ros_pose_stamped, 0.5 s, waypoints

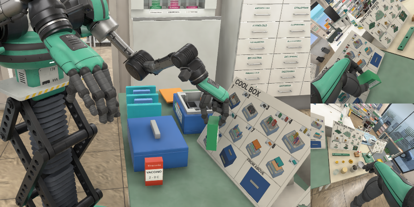R 530 -250 399, 0 0 -100, 100 0 0, 96, tips 15 -12 123, 21 106 124, 4 106 125, -13 107 122, -28 104 102. L 604 171 209, 0 0 -100, -94 -35 -1, 15, tips 15 -25 124, 15 -65 125, 7 -45 63, -10 -42 56, -22 -42 51. Base. Camera 922 -587 630, -53 74 -41, 81 59 1
right_pose: {position: {x: 0.5297, y: -0.2499, z: 0.3994}, orientation: {x: 0.707, y: 0.707, z: 0.002, w: 0.002}}
right_gripper: {position: 0.0960}
right_thumb: {thumb_x: 0.0150, thumb_y: -0.0120, thumb_z: 0.1231}
right_index: {index_x: 0.0211, index_y: 0.1057, index_z: 0.1242}
right_middle: {middle_x: 0.0040, middle_y: 0.1062, middle_z: 0.1253}
right_ring: {ring_x: -0.0125, ring_y: 0.1067, ring_z: 0.1216}
right_little: {little_x: -0.0282, little_y: 0.1044, little_z: 0.1022}
left_pose: {position: {x: 0.6042, y: 0.1707, z: 0.2092}, orientation: {x: -0.822, y: 0.570, z: -0.001, w: 0.003}}
left_gripper: {position: 0.0152}
left_thumb: {thumb_x: 0.0152, thumb_y: -0.0248, thumb_z: 0.1240}
left_index: {index_x: 0.0150, index_y: -0.0649, index_z: 0.1251}
left_middle: {middle_x: 0.0066, middle_y: -0.0450, middle_z: 0.0626}
left_ring: {ring_x: -0.0101, ring_y: -0.0423, ring_z: 0.0561}
left_little: {little_x: -0.0217, little_y: -0.0416, little_z: 0.0512}
base: {forward: 0.0000, left: 0.0000, turn_left: 0.000}

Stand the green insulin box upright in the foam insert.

right_pose: {position: {x: 0.5290, y: -0.2499, z: 0.4004}, orientation: {x: 0.707, y: 0.707, z: 0.003, w: 0.003}}
left_pose: {position: {x: 0.4940, y: 0.3253, z: 0.2270}, orientation: {x: -0.868, y: 0.495, z: 0.002, w: -0.043}}
left_gripper: {position: 0.0003}
left_thumb: {thumb_x: 0.0183, thumb_y: -0.0533, thumb_z: 0.1138}
left_index: {index_x: 0.0201, index_y: -0.0377, index_z: 0.1135}
left_middle: {middle_x: 0.0066, middle_y: -0.0451, middle_z: 0.0626}
left_ring: {ring_x: -0.0106, ring_y: -0.0418, ring_z: 0.0566}
left_little: {little_x: -0.0213, little_y: -0.0415, little_z: 0.0512}
base: {forward: -0.0001, left: 0.0000, turn_left: 0.000}
